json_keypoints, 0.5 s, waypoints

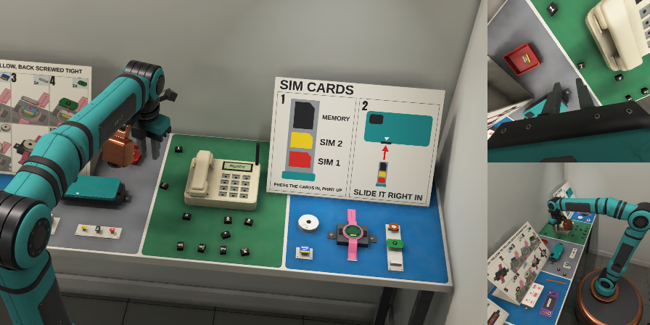R 552 109 113, 0 1 -100, 4 -100 -1, 28. Camera -457 -722 1312, 63 35 -69, 50 -87 2
{"arm": {"points": [552.3, 108.0, 233.2, 551.5, 133.0, 113.4, 553.3, 84.8, 113.0]}}

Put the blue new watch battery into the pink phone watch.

{"arm": {"points": [515.4, -103.3, 231.6, 526.2, -82.0, 111.6, 504.7, -125.3, 111.7]}}
